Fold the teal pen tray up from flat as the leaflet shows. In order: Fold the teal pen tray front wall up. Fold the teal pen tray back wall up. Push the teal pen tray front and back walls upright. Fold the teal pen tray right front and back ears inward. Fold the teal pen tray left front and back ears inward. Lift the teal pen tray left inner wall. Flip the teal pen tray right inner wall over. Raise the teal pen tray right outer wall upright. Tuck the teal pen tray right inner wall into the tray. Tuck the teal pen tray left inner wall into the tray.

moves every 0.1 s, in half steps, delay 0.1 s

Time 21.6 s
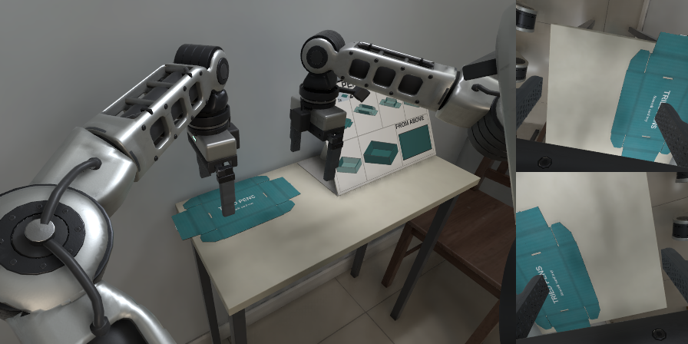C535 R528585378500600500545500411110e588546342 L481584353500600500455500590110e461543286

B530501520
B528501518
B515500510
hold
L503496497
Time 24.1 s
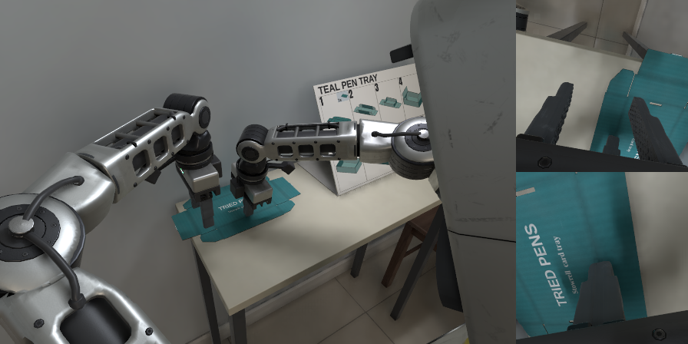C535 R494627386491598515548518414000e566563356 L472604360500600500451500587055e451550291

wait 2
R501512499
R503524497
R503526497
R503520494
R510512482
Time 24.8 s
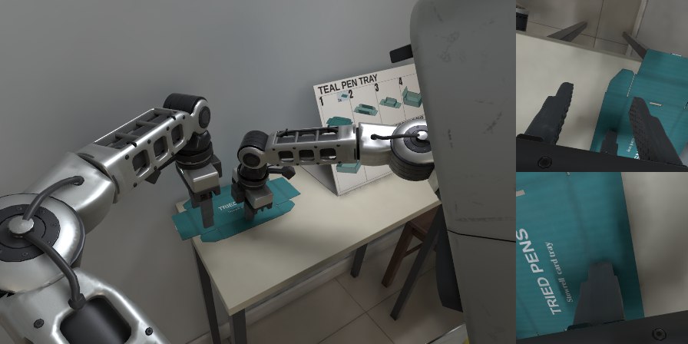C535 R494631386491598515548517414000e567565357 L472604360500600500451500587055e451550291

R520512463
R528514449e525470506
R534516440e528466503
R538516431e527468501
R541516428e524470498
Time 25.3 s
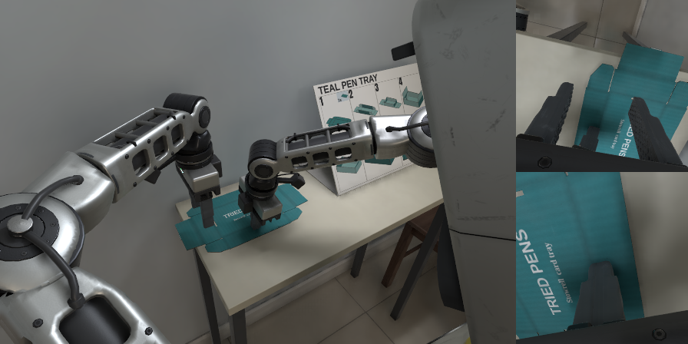C535 R499631377490598516548519414000e573558358 L472603360500600500451500587055e451550291

R541516431
R538518436 L503504506500500497500
R535516445 L521528527499500490500
R528510455 L543554548496500482486
R518504473 L557562553494498477500
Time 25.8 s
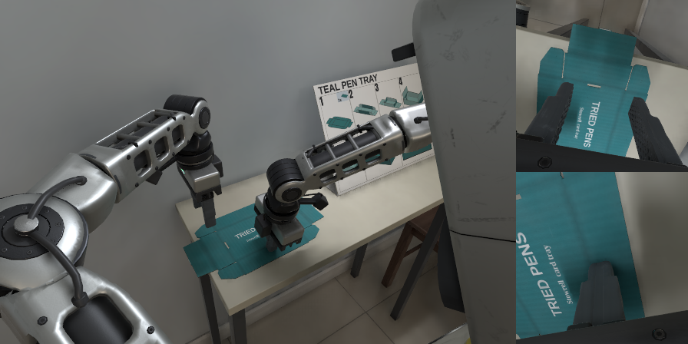C535 R508631361490598517548519414000e580549357 L474606362503600499451502587055e451551293

R511496486496500496500 L564556549494498477472e529538554
R517486472487500490500e507492499 L568550539497498477500e527534547
R528476452479500487500e511492500 L571544528497498477487e521536538
R529482450474500486500e510504507 L575534518496496476500e517534531
R524494462474500486500e503514511 L575526512496498479500e517528525
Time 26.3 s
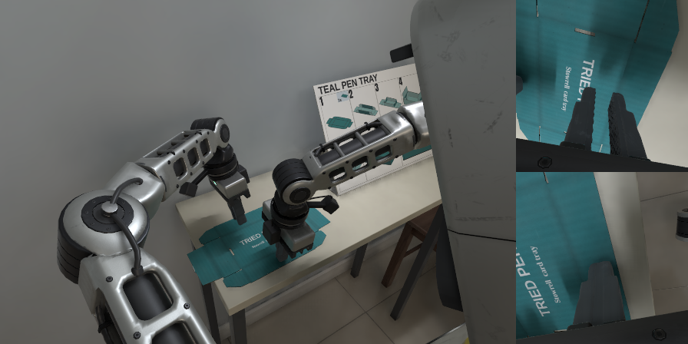C535 R513628352496600508549508413000e582547356 L492621373524597494451517586014e458562308

R513500479484500490500 L547514507499500487500
R503500492494500497500 L516504501
hold
L500502500500500500486
hold
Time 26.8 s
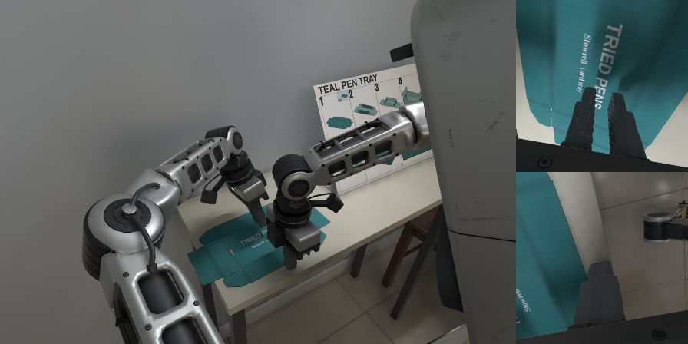C535 R516627346502600495549495413000e583549358 L502624375534594493453524585014e460566311

L500500500
hold
hold
hold
R500516503500496500500 L499516499500496500500
R499528504500492500500 L497532497500492500500
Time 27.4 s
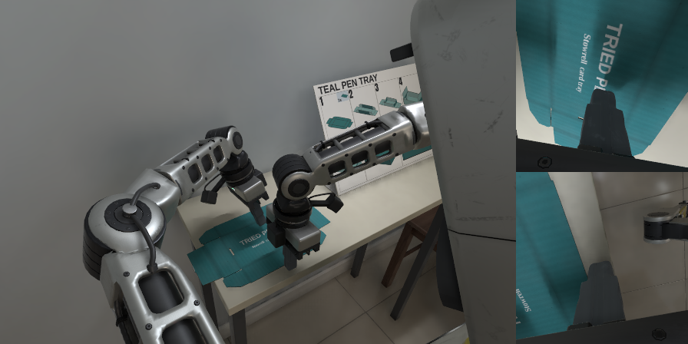C535 R516627347502600495549495413000e583549358 L502624375534594493453524585000e461566311

R497528506 L499538499
R494518506 L500530500
R494510509 L501518501
R490508513
R490508516 L501514501497500500500
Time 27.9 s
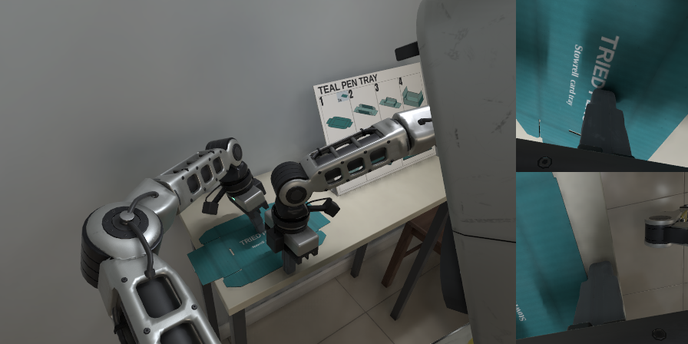C535 R516631347503600495552494415000e582552359 L502630375534594494450523583000e459569311

R492508514
hold
R494506509
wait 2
R494500509509500506500 L501518501
R493494510516500510500
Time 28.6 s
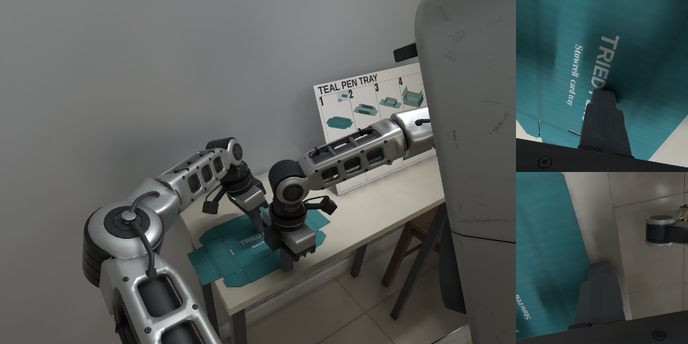C535 R515631348503600495552494415000e581553359 L502630375534594494450524583000e459569311

R493488510518500513500e507468484 L501520499
R493486510518500513500 L501520499
R493484510518500513500
R492482511518500513500
R489482514518500513500
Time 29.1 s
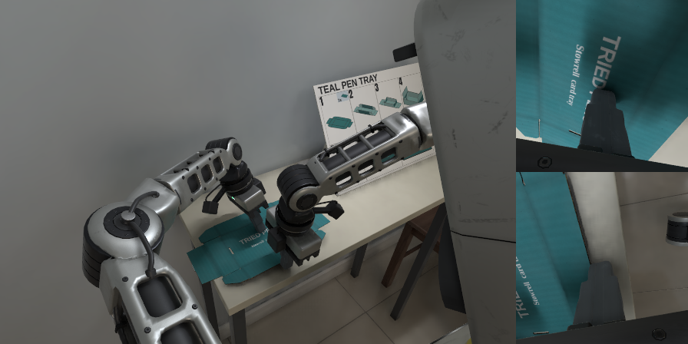C535 R515629349494599509552511415000e583546356 L502630375534594494450524583000e459569311

R489482517517500511500
R486484520517500511500
R486488520517500511500
R485492524516500510500e496482482
R483496526513500510500
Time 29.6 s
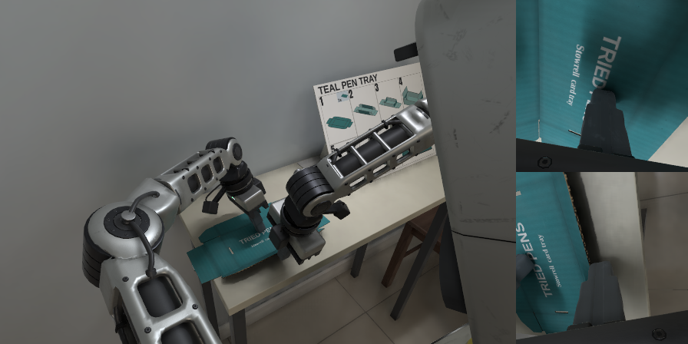C535 R513625352485596524550529418000e584541352 L502630375534594494449523583000e459569311

R483500528510498516500
R483504528509494523500
R486508528506492525500
R485510527503490525500
R483514526502490524500
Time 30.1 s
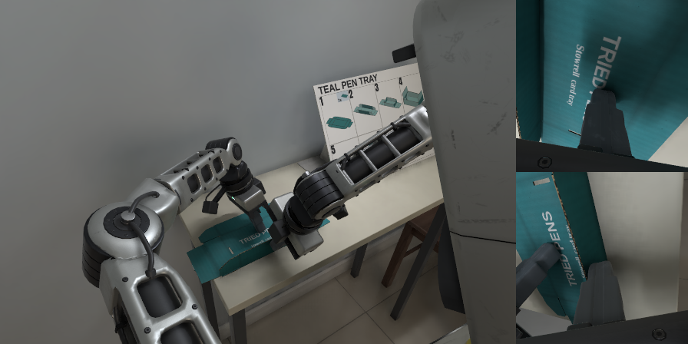C535 R509624358469590532547544423000e587539352 L502630375534594494449523583000e459569311

R485512521500490523500
R492488511492490517500e531506514
R497464503484490510500
R496458504487492507500
R496470507492494509500 L503518497
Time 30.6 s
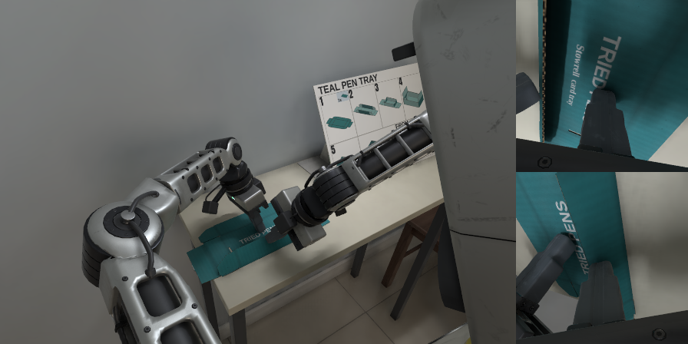C535 R506622362450584524546548425000e596542356 L502630375534594494449523583000e459569311

R494496511494496506500 L503506497496500499500
R493524516496496504500 L500494500
R492544514496498501500 L492484514497502506500
R493552510496500499500e477524511 L482476530499504516500e543482525
R496552507490500493500e477526511 L468482550506504525500e554480534
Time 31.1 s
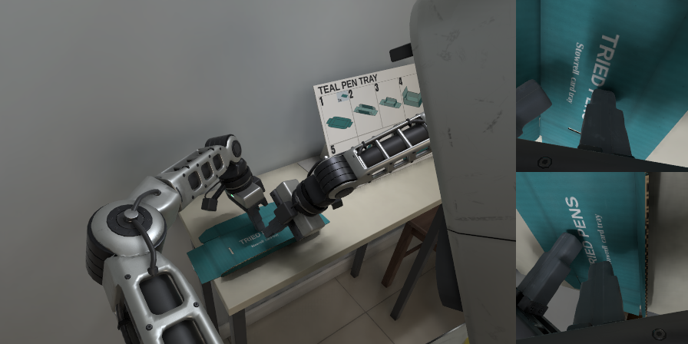C535 R505624365446582517547546424000e599547360 L501629376533594492450524583000e461569312

R496542504486500492500 L456490564511504531500
R500524503490500493500 L459498564516502532500
R500522503 L468506552520500534500
L479510535521500532500
L487512521521500530500
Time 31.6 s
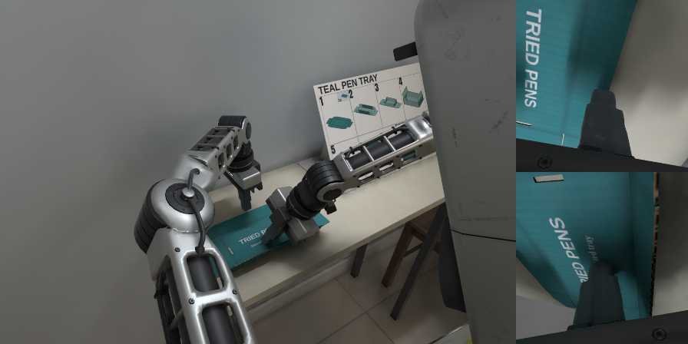C535 R504630366449585510549538421000e597552363 L492626391506600503448501585000e474566319

L493510513514500517500
L496504504
hold
L499502501500500500500
hold
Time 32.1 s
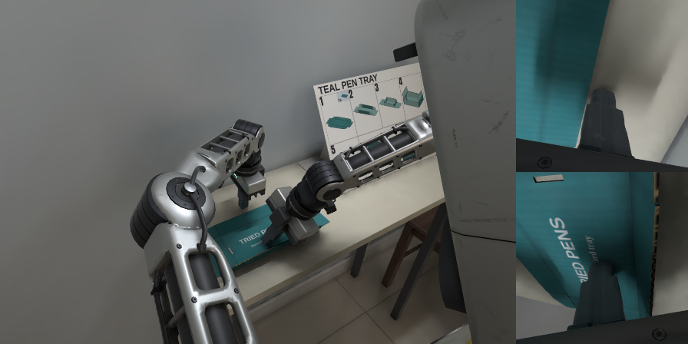C535 R504630366449585510549538421000e597552363 L490627393492599513449485585000e474563318

R500522500 L497512506500502500500
L499522510
L500524506500502500500
L501518501
L501510496e500492497
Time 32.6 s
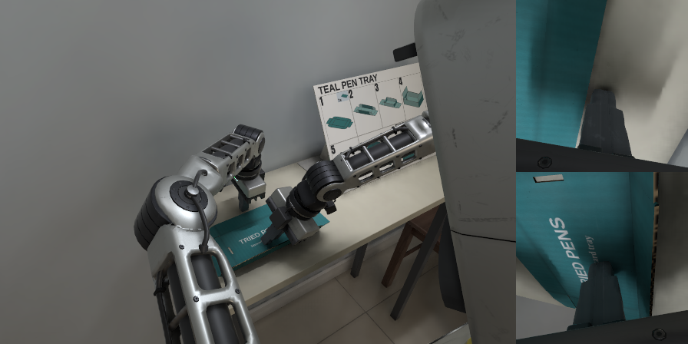C535 R504630366449585511548539421000e597552363 L490631394492599514450484585000e474565319

L503508492
L504508490
hold
hold
L501508496
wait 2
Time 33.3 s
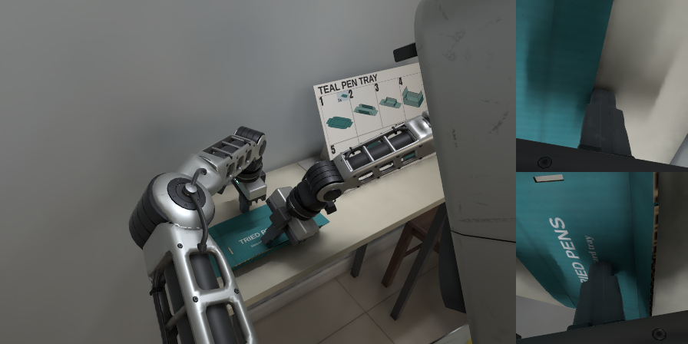C535 R504630366449585511548539422000e596552363 L491631393491599515450483585000e474564318

L501502496490500496500
L503498494484500490500
L501492496483500489500
L503488494484500490500
L506488491486502492500
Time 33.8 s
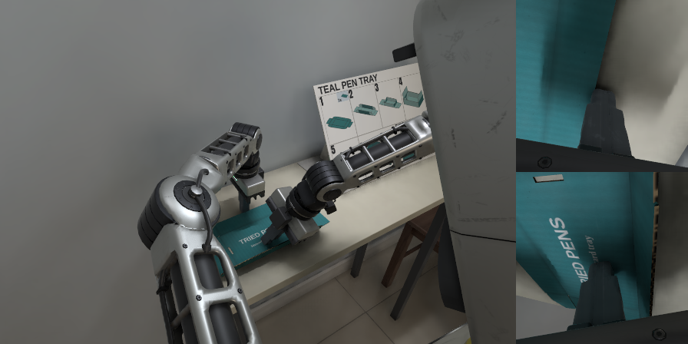C535 R504630366449585511548539421000e597552363 L491630393496600507449492586000e476566320

L506486489487502493500
L506486489487500493500
L506486486489500494500
L507488484490502496500
L507490482490502496500
